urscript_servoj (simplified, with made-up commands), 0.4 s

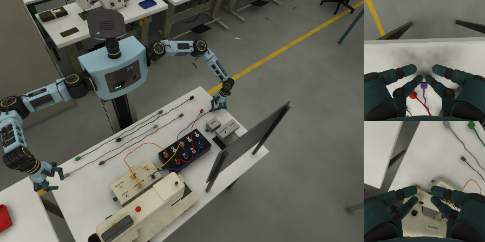R joints 94 101 -82 98 100 -89 -127, 390 -520 297, 21 15 -97, -57 82 0, 20, tips 19 -19 109, 19 18 108, -19 21 131, -19 -21 131. L joints 53 78 -90 66 -65 60 -26, 373 530 12, -1 -26 -96, 100 -4 0, 24, tips 19 20 109, 19 -20 109, -19 -10 132, -19 9 132. Torso joints 760. Base. Camera 959 -329 1306, -41 38 -83, 61 79 6
right: servoj([1.6371, 1.7654, -1.4369, 1.7159, 1.7463, -1.5577, -2.2131])
right: rq_move(209)
right: set_thumb([0.019, -0.019, 0.109])
right: set_index([0.019, 0.018, 0.108])
right: set_middle([-0.019, 0.021, 0.131])
right: set_ring([-0.019, -0.021, 0.131])
left: servoj([0.9318, 1.3599, -1.5630, 1.1522, -1.1283, 1.0522, -0.4530])
left: rq_move(201)
left: set_thumb([0.019, 0.020, 0.109])
left: set_index([0.019, -0.020, 0.109])
left: set_middle([-0.019, -0.010, 0.132])
left: set_ring([-0.019, 0.009, 0.132])
set_torso([0.760])
set_base([0.000, 0.000, 0.0000])

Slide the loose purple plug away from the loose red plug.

right: rq_move(208)
right: set_index([0.019, 0.018, 0.109])
left: servoj([0.9355, 1.3566, -1.5658, 1.1502, -1.1374, 1.0486, -0.4471])
left: rq_move(202)
left: set_middle([-0.019, 0.004, 0.126])
left: set_ring([-0.019, -0.004, 0.126])
